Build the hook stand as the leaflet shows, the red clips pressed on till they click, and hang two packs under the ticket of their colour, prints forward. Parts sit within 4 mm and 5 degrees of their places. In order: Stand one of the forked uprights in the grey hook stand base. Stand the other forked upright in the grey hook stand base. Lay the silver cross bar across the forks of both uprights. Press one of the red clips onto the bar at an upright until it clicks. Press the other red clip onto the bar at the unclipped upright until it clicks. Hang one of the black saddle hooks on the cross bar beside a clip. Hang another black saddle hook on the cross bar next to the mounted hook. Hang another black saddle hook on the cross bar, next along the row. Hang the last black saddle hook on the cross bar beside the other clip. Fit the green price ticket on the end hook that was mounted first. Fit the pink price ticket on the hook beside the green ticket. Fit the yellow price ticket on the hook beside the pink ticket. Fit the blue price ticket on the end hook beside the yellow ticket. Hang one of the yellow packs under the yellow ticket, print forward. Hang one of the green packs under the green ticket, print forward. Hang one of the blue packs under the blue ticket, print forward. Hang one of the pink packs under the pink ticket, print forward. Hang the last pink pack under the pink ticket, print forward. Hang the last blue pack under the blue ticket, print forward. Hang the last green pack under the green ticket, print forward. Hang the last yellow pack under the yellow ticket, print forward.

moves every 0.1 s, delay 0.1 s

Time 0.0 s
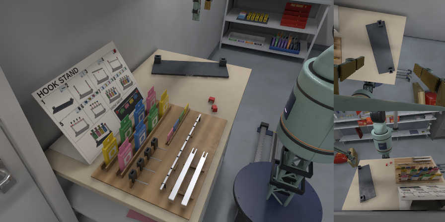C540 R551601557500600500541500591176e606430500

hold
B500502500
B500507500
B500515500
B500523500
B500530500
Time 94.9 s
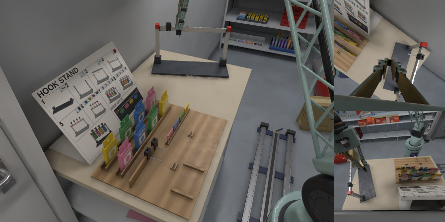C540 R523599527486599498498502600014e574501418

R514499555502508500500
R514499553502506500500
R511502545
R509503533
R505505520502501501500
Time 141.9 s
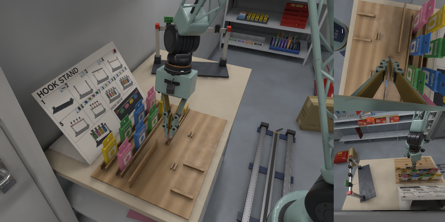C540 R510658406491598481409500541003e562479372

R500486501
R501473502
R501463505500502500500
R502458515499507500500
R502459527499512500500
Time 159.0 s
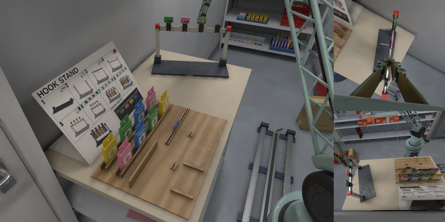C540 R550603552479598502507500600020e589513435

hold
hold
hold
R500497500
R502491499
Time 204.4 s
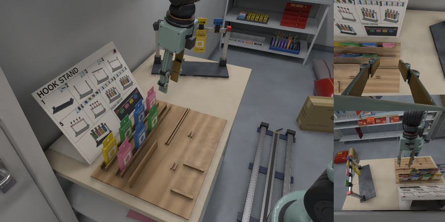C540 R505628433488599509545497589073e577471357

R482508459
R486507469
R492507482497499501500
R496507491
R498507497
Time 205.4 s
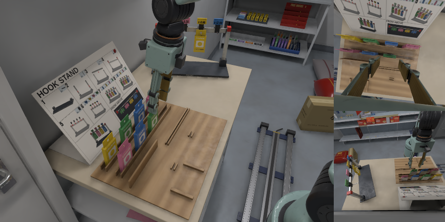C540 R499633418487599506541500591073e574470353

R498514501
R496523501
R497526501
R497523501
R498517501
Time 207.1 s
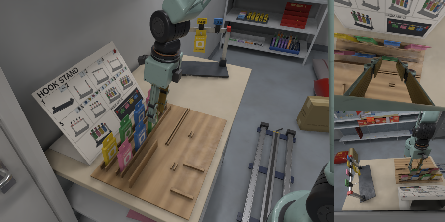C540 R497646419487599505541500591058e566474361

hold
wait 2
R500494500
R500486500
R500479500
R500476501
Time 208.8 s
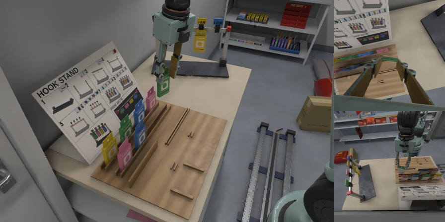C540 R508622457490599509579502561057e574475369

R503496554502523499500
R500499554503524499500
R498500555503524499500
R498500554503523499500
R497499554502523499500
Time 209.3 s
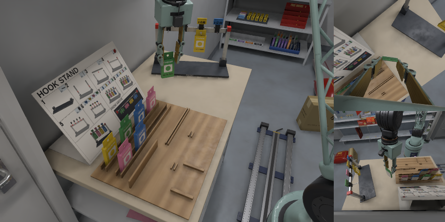C540 R509621484496599511597501526057e568484387

R497499554503522500500
R497500555503518500500
R497500554503513500500
R497500554502507500500
R498500554
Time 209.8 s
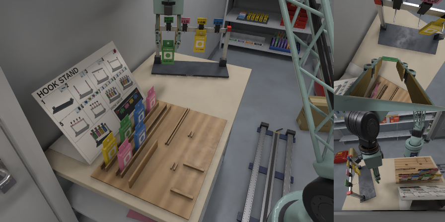C540 R508620512501599512600500494057e561498408

R499501549
R499502541
R500501530
R499501520503500500500
R499501511
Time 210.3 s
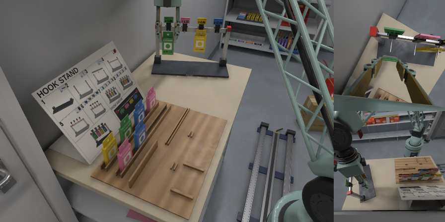C540 R508620534501599512600500493057e559509421

R500501505
R500501502
hold
R500500500
hold
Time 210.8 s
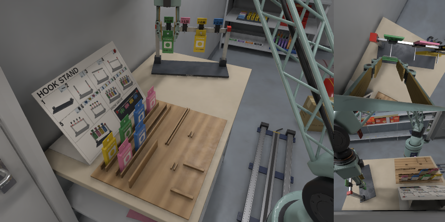C540 R508620536501599514600500493057e559509421

hold
hold
R500501506
R500501513
R500502520
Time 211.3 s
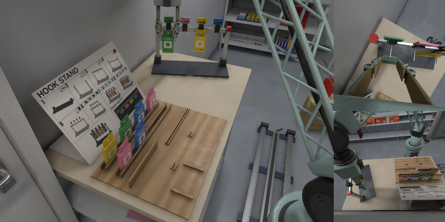C540 R508620539501599513600500493057e558511424

R501502522
R501503519
R501504513
R500502506
hold
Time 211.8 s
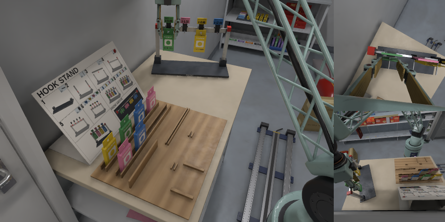C540 R508622547501599513600500493057e557518430

hold
R500500500
hold
R500500500500500500515
R500500500500500500510
hold
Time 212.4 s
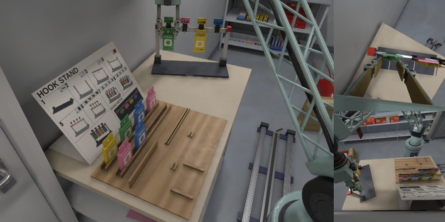C540 R508622547501599514600500493058e558518430

hold
hold
hold
R500499499
R500496495
R499492490
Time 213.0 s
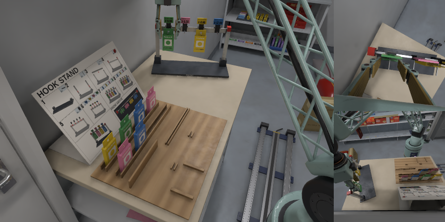C540 R508621546501599514600500493068e558517429

R499491485
R498492481
R498494471500499500500
R497498461499497500506
R496500453500493500500
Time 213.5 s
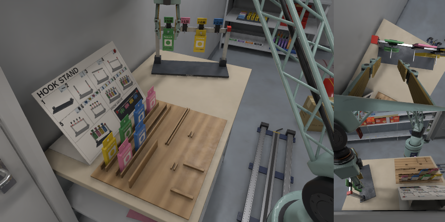C540 R507618530500599515600500496067e559506418

R494501448500490500500
R494500444500487501500
R495500445500486501500
R495501445500485501500
R494502445499485501500
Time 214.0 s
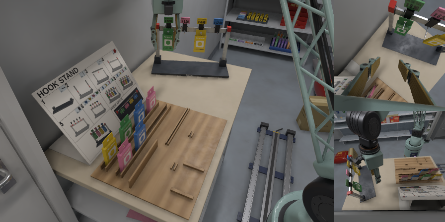C540 R504619501495598518598501522073e564489396

R494503445499485500500
R494504445499485500500
R494504445499484501500
R494504447499485501500
R494505446499485501500
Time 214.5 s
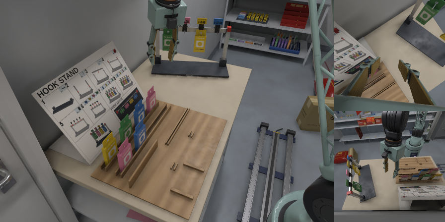C540 R500621474490598519589501546073e569479376

R493505446499485501500
R494505446498484501500
R494505445498484500500
R494505446499485500500
R493505445499485501500
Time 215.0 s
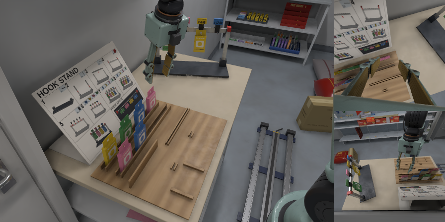C540 R497624445484597517572500569073e574472359

R493505445499484501500
R493505446499484501500
R493506446499485501500
R494505446498486501500
R494506446498488501500
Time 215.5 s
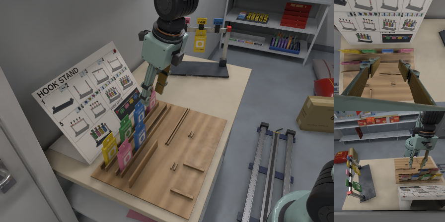C540 R493627415479597515551498586073e579468345

R494506448498490501500
R494506458498494501500
R495505469497497500500
R497507482
R498508491
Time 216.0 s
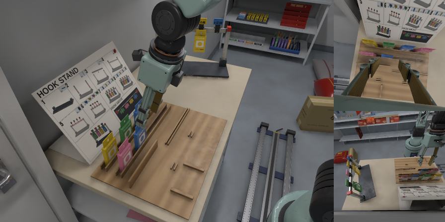C540 R491631395477597512542498591073e581467338

R499506497
R499504499
hold
hold
hold
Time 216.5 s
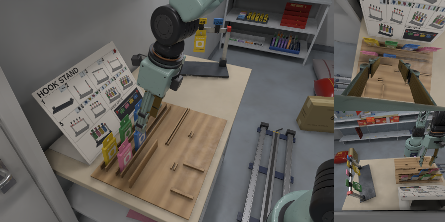C540 R491632394477597511542500591073e580467339

R499504501
R498509501
R496516501
R494520502
R494522503
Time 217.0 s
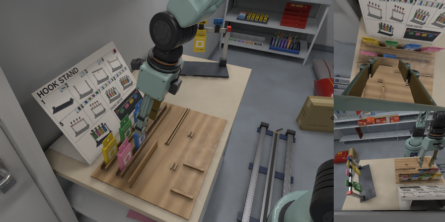C540 R489639395477597510542500591073e574469343

R495521502
R496516501
R497511501
R499505501
hold
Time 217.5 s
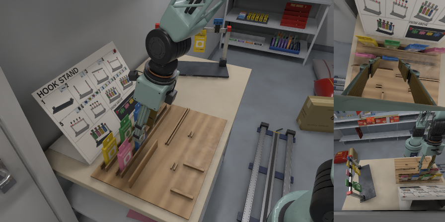C540 R487646396477597510542500591073e567471347

hold
R501500499500499500478
hold
R500500500
hold
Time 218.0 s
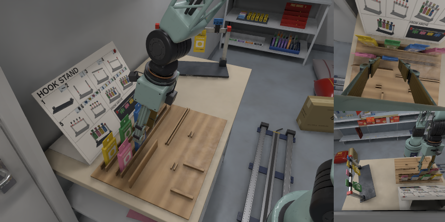C540 R487646396477597510541500591064e567471348

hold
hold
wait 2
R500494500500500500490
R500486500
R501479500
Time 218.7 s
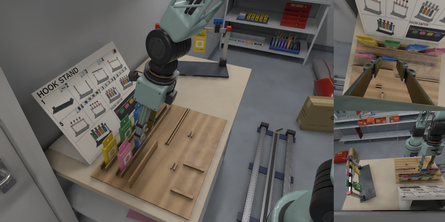C540 R487643396477597510541500591058e570470346

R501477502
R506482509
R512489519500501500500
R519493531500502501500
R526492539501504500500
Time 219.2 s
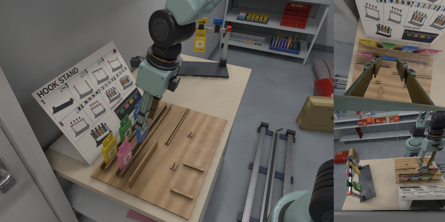C540 R491636401476597510542501591059e577468345

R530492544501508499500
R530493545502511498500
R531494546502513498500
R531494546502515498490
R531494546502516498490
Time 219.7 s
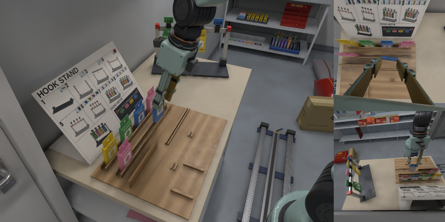C540 R507631425477596512556503583057e583468351

R531494545502516498490
R531494546502516498500
R531494546502516497500
R531494545502516497500
R530494546502516498500
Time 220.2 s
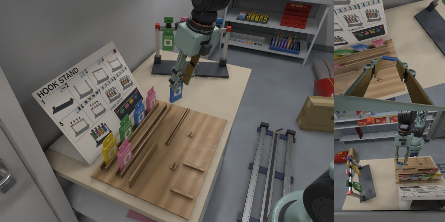C540 R523628449482597518577503564057e586469358

R531494546502515498500
R531494546502515498500
R530494546502516498500
R530495547502516498500
R530496548502516498500
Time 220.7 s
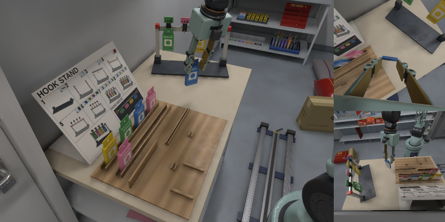C540 R541624476489597522593503538057e588472369

R529496547502516498500
R528496547502516498500
R528496547502515498500
R528497548503515498500
R527496548503515498500
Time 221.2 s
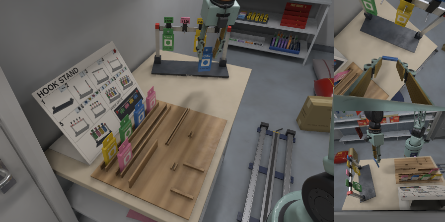C540 R555622498495597523599502513057e590478384

R526496549502514498500
R524497549502511499500
R520499545502507499500
R515500539503504499500
R508501530
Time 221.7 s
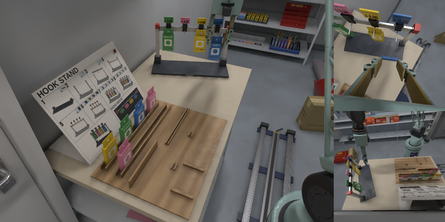C540 R569620524500597523600501494057e592486401

R503501521
R501500512502501499500
R500501506
R499501502
hold
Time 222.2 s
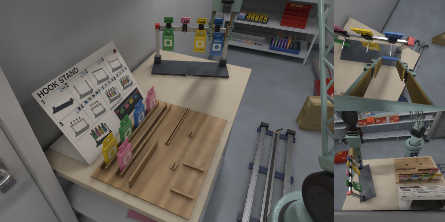C540 R570620530502597525600500492057e591488405

hold
hold
hold
R500501507
R500501513
R501502519
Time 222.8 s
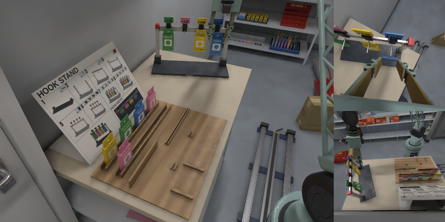C540 R570621533502597525600500492057e591490407

R502501522
R502504519
R501504513
R500502506
hold
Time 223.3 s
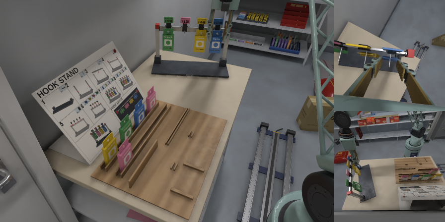C540 R571622541502597524600500492057e591494414

hold
hold
hold
R500500500500500500514
R500500501500500500510
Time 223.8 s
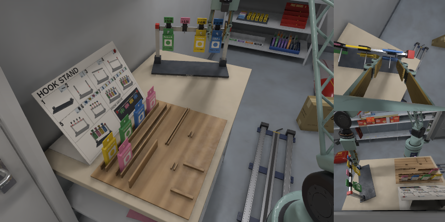C540 R571622541502597525600500492057e591494413

hold
R500500500
R500499499
R500496494
R499494489
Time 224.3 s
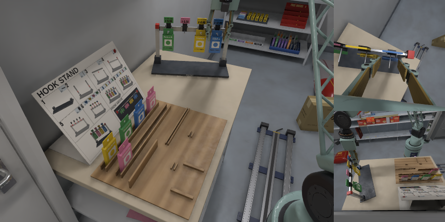C540 R571621540502597525600500492067e591493412

R497493484
R494494481499500500500
R488496471499499500500
R481499462499498500506
R477500455499495500500
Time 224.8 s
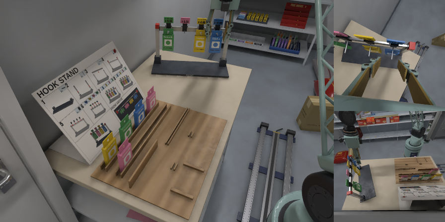C540 R567619529501597525600500493067e590487402

R475501453499493500500
R474501451499490500500
R474501450498488500500
R475501451498488500500
R474502451498487501500
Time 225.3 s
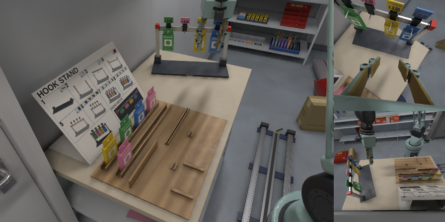C540 R553620504498596527600499510073e587477383

R474502451498487501500
R474501451497487501500
R474502451497487501500
R474503450498487501500
R474503451498487501500
